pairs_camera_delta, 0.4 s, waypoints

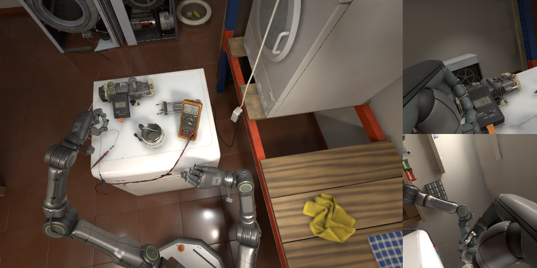R -68 167 907, -83 -22 50, -52 4 -85, 0, tips 19 46 147, 19 66 149, 8 54 75, -12 51 67, -26 49 60. L -416 -59 952, 34 -12 93, 9 99 10, 0, tips 22 -46 131, 23 -59 126, 8 -54 75, -12 -51 66, -26 -50 60. Camera 965, 1 -38 -93

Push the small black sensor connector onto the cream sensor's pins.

R: grip=+1 thumb thumb_x=+4 thumb_y=+36 thumb_z=-18 index index_x=+8 index_y=-37 index_z=-21 middle middle_x=+0 middle_y=+0 middle_z=+0 ring ring_x=+0 ring_y=+0 ring_z=+0 little little_x=+0 little_y=+0 little_z=+0 | L: position x=-3 y=-30 z=-10 rotation rx=+5.6 ry=+1.7 rz=-1.3 grip=+1 thumb thumb_x=+2 thumb_y=-27 thumb_z=-20 index index_x=+3 index_y=+15 index_z=-9 middle middle_x=+0 middle_y=+0 middle_z=+0 ring ring_x=+0 ring_y=+0 ring_z=+0 little little_x=+0 little_y=+0 little_z=+0
